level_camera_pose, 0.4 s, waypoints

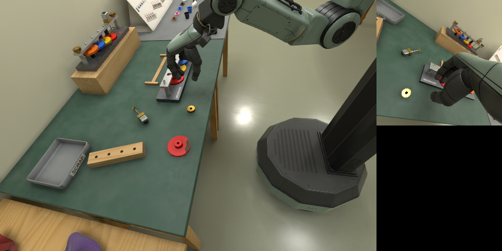R -62 383 514, 0 100 0, -89 0 45, 35, tips 20 29 149, 31 83 150, 8 84 150, -13 48 80. Base. Camera 1310, -12 78 61, 99 15 0
R485596379500600500411500545035t500500500i500500500m500500500r500500500 B500500500

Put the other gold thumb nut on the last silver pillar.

R484600366500600500403500526035m500501499
